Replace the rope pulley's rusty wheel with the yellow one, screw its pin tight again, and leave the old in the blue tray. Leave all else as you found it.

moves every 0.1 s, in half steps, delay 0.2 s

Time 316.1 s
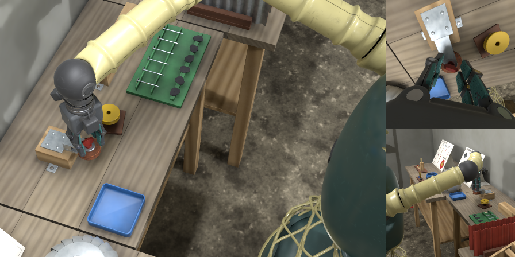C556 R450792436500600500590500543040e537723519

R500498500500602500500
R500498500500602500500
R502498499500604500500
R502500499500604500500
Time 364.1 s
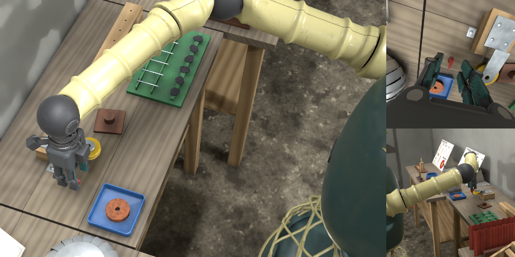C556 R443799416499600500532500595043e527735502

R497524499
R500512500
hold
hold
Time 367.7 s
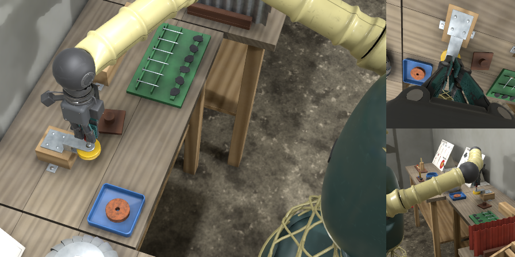C556 R450786436499600500532500595005e536727521

R502512499
hold
hold
R500506500
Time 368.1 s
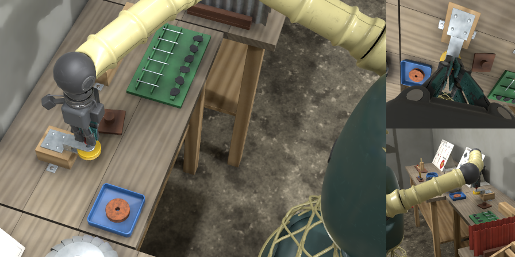C556 R450788436499600500532500595005e536728521

R500512500
R500514500
R500510500500508500500
R499504498500544500500
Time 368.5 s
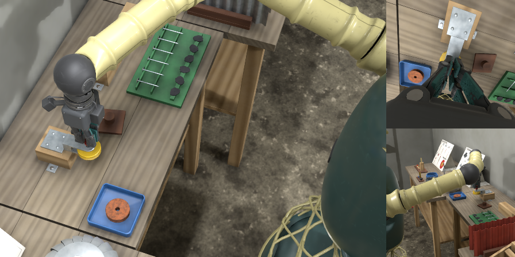C556 R450791436500600500533500594005e535730521

R499500498500580500500
R499498498500598500500
R500498500500602500500
R500498500500602500500
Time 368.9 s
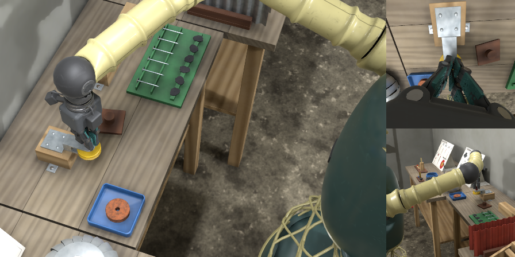C556 R450791436500600500575500566005e536727520

R500498500500602500500
R500498500500602500500
R499498498500602500500
R499498498500602500500
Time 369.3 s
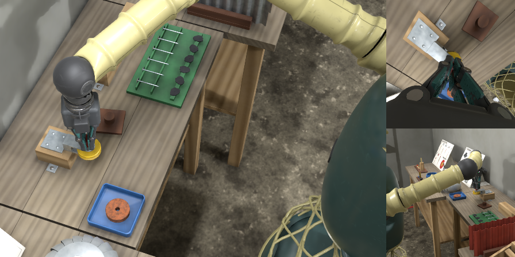C556 R450791436500600500599500485005e537721518

R500498500500602500500
R502498499501602502500
R502498499501602502500
R502498499500602500500
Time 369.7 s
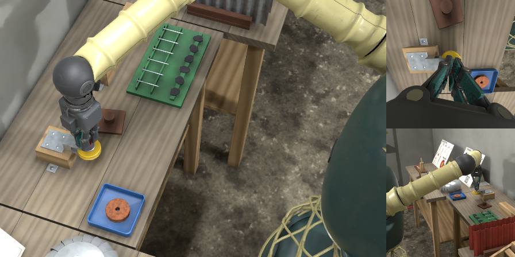C556 R450791436500600500566500425005e538715516

R502498499500604500500
R502498499500606500500
R502498499500608500500
R502498499500608500500
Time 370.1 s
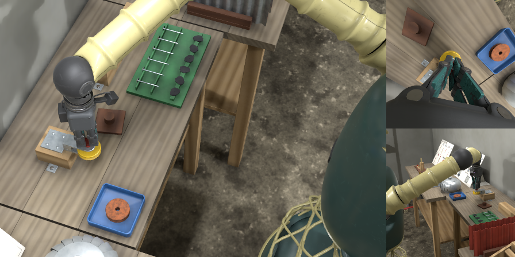C556 R450791436500600500493500400005e540708512

R503498501500606500500
R503498501500606500500
R503498501502608499500e514456460
R503498501502606499500
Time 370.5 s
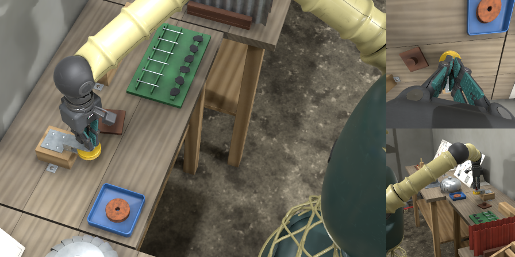C556 R450791436500600499416499446005e542700506

R503498501502606499500
R503498501502606499500
R503500501500608500500
R503500501500588500500
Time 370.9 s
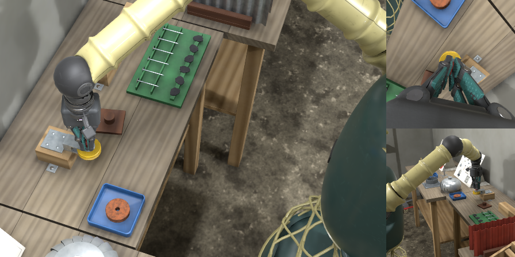C556 R450791436500600500403500525005e545691497

R503500501502544499500
hold
hold
R503500501500498500534
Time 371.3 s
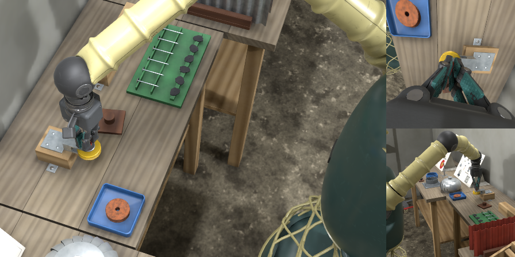C556 R450791436499600500415500553005e547688492

hold
hold
hold
R499498498502494499500
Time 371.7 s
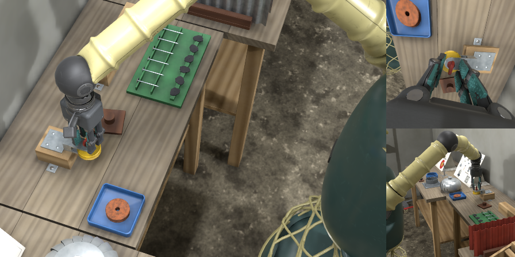C556 R450791437499600500415500552040e547687492

R500498500502458499500
R500500500500416500500
R501502502499396498500e487534545
R500500500500394500500
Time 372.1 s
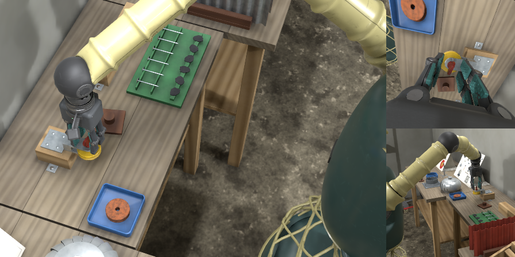C556 R450791436500600500402500521040e545691496

R499500498500392500500
R500500500500392500500
R499502503500392500500
R501500502500392500500
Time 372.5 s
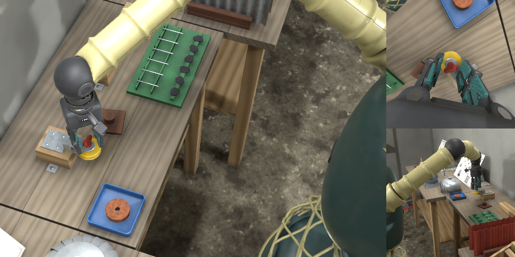C556 R450791436500600500418500443040e542699505

R502500499500392500500
R500500500500392500500
R500500500500394500500
R499500498500396500500
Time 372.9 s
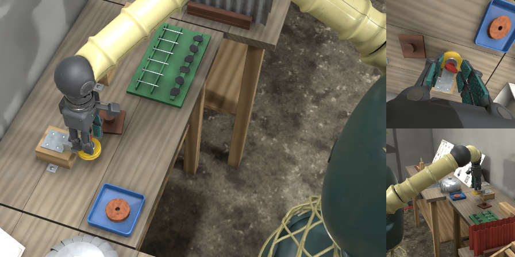C556 R450791437500600500488500401040e540708512

R502500499500398500500
R502500499500398500500
R500500500500398500500
R500500500500398500500
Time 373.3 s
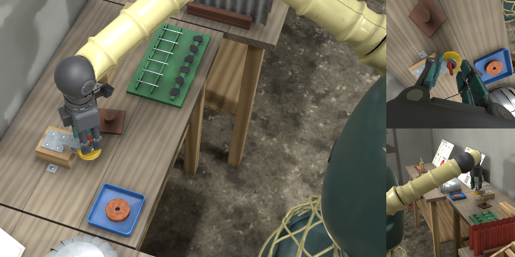C556 R450791437500600500570500428040e538716517

R499500498500398500500
R499498498502398499500
R500500500502396499500
R500500500500396500500
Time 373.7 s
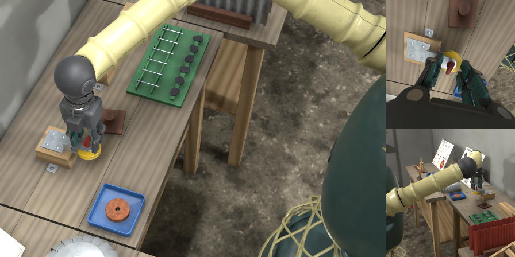C556 R450791436500600500599500489040e537722519

R500500500500398500500
R500500500500398500500
R501500497500398500500
R501502497500396500500
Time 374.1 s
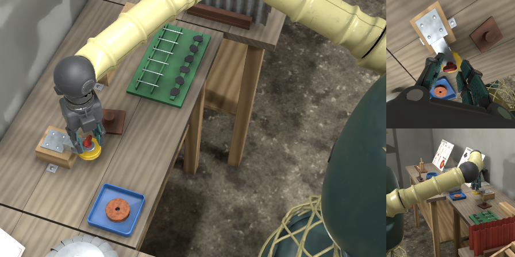C556 R450791437500600500571500570040e536728521

R499500498500396500500
R499500498500396500500e493534504
R500500500500398500500
R500502500500398500500
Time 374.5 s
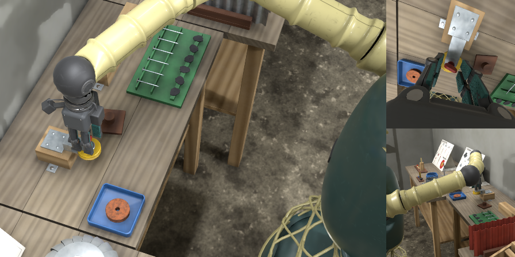C556 R450791436500600500509500600040e534734522

R502500499501404502460
R501500497501442502500
R500500500500480500500
R500500500
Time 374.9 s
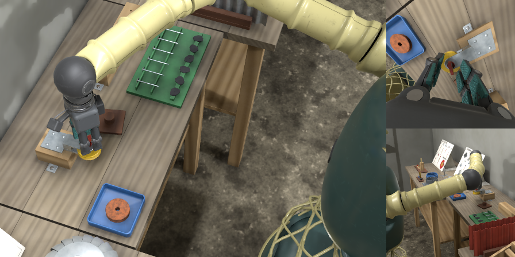C556 R450791436500600500447500585012e534737522

hold
hold
R502498499500508500500
R502500499500544500500e506464494
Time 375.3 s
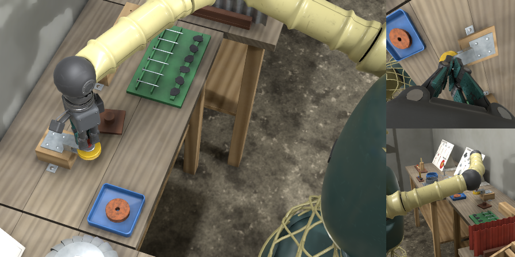C556 R450791436500600500446500584005e534738523

R502500499500584500500
R502500499502602499500e507462492
R500500500500604500500
R500500500500602500500
